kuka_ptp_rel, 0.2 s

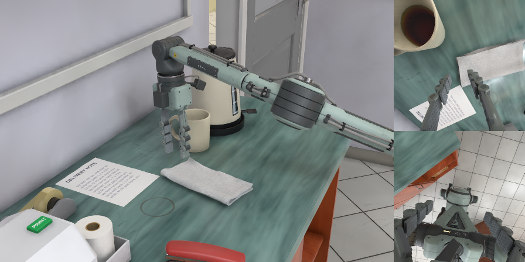R joints 153 15 -98 88 -29 101 -105, 332 27 259, 0 0 -100, 0 -100 0, 116. L joints -26 118 16 50 116 -101 -89, 437 691 59, -9 -2 -100, -87 -49 9, 43. Torso joints 216. Camera -591 962 614, 86 -27 -43, -30 -95 -1

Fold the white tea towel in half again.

L: PTP_REL {A1 -2.31, A2 0.25, A3 1.17, A4 -2.84, A5 1.31, A6 -1.07, A7 -5.15}
